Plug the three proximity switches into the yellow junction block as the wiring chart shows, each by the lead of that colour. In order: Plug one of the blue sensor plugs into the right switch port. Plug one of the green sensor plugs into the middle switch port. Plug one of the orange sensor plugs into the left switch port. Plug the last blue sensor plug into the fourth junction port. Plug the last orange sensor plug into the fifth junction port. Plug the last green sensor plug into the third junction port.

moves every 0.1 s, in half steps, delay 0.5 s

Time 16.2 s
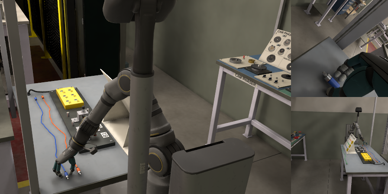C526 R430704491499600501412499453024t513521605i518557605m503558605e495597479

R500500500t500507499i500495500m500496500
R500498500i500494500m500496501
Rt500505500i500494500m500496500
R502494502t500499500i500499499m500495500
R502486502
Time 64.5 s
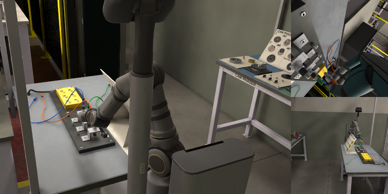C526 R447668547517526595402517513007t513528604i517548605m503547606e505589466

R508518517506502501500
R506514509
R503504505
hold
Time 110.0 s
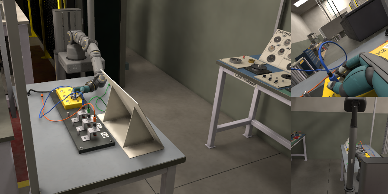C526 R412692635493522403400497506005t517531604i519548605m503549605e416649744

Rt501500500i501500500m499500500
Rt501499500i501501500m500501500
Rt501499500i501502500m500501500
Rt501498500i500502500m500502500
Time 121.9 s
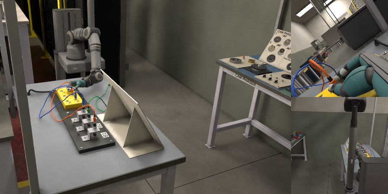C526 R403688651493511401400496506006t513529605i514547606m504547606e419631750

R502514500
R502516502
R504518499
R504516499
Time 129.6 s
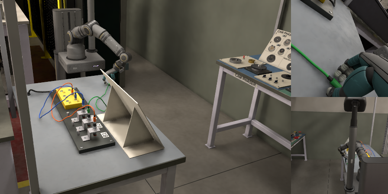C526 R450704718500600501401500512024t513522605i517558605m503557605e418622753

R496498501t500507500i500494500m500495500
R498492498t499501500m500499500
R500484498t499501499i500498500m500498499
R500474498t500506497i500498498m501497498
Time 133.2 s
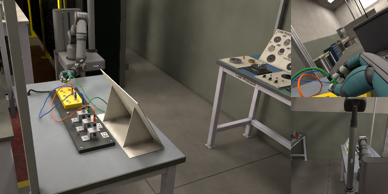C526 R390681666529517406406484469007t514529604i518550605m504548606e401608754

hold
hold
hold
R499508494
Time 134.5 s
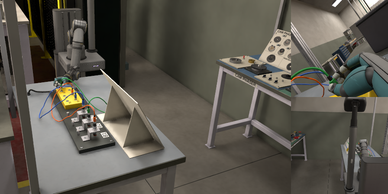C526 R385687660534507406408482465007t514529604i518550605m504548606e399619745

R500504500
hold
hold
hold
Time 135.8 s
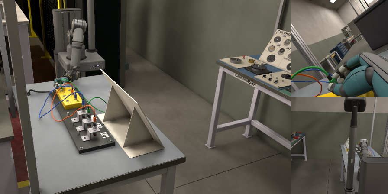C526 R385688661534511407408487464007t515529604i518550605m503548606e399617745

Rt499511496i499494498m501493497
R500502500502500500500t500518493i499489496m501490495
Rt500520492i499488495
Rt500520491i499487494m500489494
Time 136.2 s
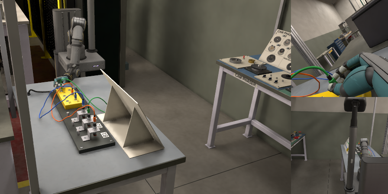C526 R385688662535514407407491464007t514529605i518549605m503548606e398615746

Ri499487495
R500504502
R500508502t500520492
R502512502
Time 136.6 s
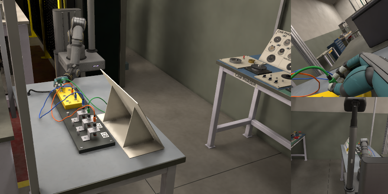C526 R385689662535514407407491464007t514530605i518549605m504548606e398615746

R502514502
R502516502
R502518502
R502520500
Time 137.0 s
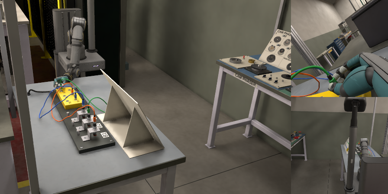C526 R385689662535514407407491464006t514530604i517549605m503548606e398615747

R502518500
hold
hold
hold
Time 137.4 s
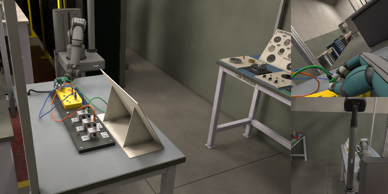C526 R385689662535514407407491464006t515530604i517549605m503548606e398616746

R502508502t496517493i499488495m501490495
R502502502t496514495i500491496m501491496
R502498500t495511496i500492497m501492496
R502494500t496508497i500495498m501494497
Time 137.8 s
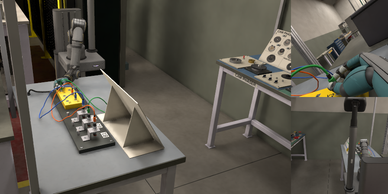C526 R385691662535514407407491464006t516531604i517549605m503548606e398617745

R502494500t499503499i499498500m500498499
R502494500t501500500i499500500m499500500
Rt502499500i500501500m499501500
Rt502499500i500502500m500501500
Rt501498500i500503500m500502500
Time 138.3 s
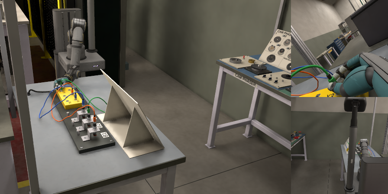C526 R385691662535514407407491464006t515530604i518549605m503548606e398616746

Rt500495500i500506500m501506499
Rt499493500i500507500m501509499
Rt498494500i500504500m501506499
hold
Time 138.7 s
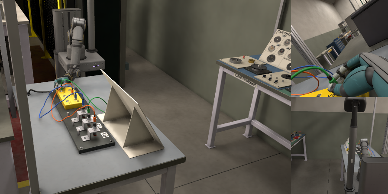C526 R385690662535515407407492464009t514529605i517551605m502550606e398616746

hold
hold
R498500500t499500500
R495500507
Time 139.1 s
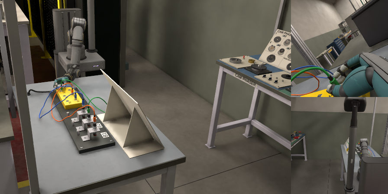C526 R386690662535515407407491464019t515525605i517556605m503555606e398615746

R493496516
R493482522500502502500
R491466525
R490442527500504502500
R488426529500504500500
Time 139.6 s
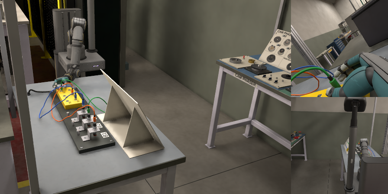C526 R385690662535515407407492464024t513521605i517557605m504558605e398615746

R488416531
R488418529500502498500
R489430525500500498500
R492444518500498498500
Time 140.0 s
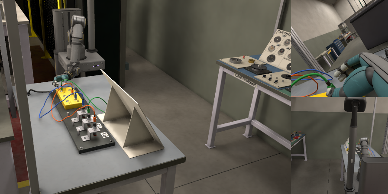C526 R384686666534515407407491465024t513521605i517557605m504558605e397612748

R496462511500496500500
R499474504
R500486502
R500494500500498500500
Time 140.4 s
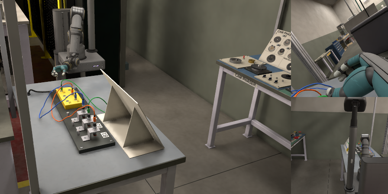C526 R382672671532515407406491466024t513521605i517557605m504558605e394601758

hold
hold
hold
hold
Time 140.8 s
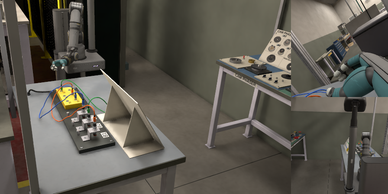C526 R381665673534515407407491465024t513521605i517557605m504558605e391595765

hold
hold
hold
hold
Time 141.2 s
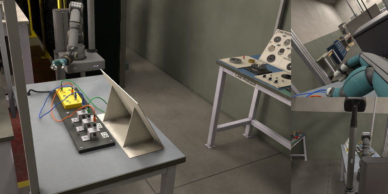C526 R381665674535515407407492464024t513521605i517557605m504558605e391594766

hold
hold
hold
hold
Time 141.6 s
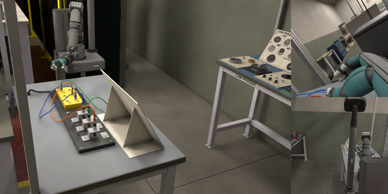C526 R381665674535515407407492464024t513521605i517557605m504558605e391594766

hold
hold
hold
hold
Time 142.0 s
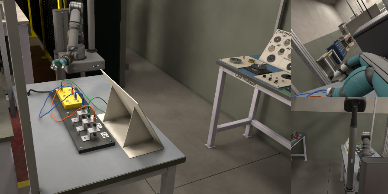C526 R381665674535515407407492464024t513521605i517557605m504558605e391594766

done
